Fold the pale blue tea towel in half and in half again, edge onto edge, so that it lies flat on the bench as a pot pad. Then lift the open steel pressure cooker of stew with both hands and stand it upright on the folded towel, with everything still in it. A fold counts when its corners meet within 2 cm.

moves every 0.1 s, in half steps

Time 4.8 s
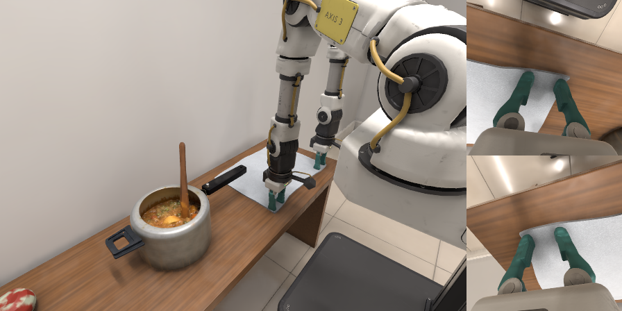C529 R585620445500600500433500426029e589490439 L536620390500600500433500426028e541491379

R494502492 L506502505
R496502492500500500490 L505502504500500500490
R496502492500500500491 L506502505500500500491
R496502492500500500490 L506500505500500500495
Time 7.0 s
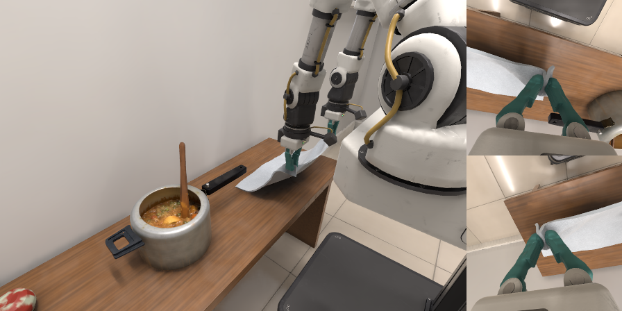C529 R590586442500600501433500426003e601462423 L546586393500600500433500425003e554464365

R529388496 L528388498
R525388498 L525388498
R517396501 L518396500
R498422512 L498422512
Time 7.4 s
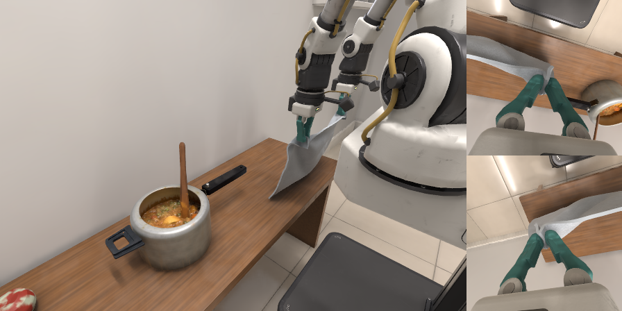C529 R594565442500600501433500426003e614449404 L550565393500600500433500426003e561452348

R477458528 L475458526
R453504544 L451504545
R438538555 L437538557
R430556561 L430556561
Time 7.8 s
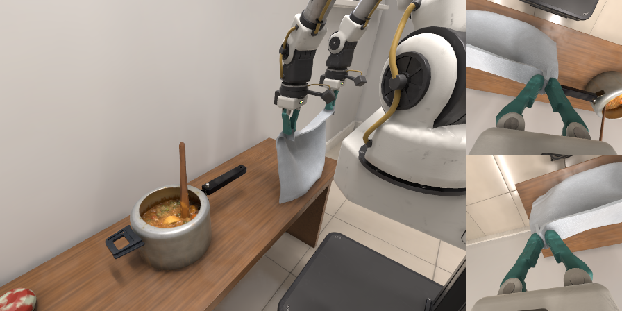C529 R585567451500600500433500426003e611451409 L540567402500600499433499426003e558454352

R429558563 L429558563
R430554561 L430554561
R430554561 L430554561
R430554561 L429556563
